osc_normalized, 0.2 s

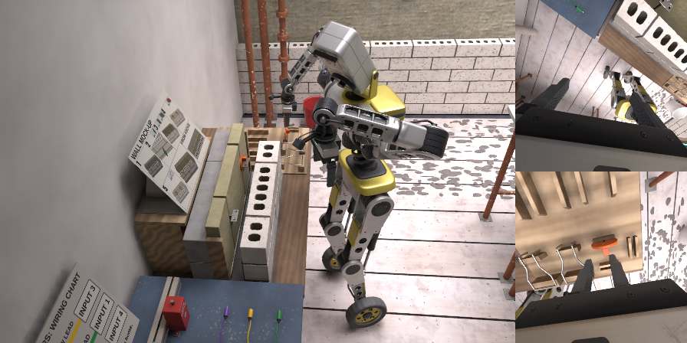R 162 -527 120, 5 -1 -100, -33 -94 0, 30. L 278 337 559, 0 0 -100, 0 -100 0, 110. Base. Camera 630 1298 1470, -12 -74 -66, -97 22 -8

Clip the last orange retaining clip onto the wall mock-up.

[-0.035, -0.020, -0.107, 0.000, 0.000, 0.000, 0.46, 0.000, 0.000, 0.000, 0.000, 0.000, 0.000, -1.00, 0.000, 0.000, 0.000]
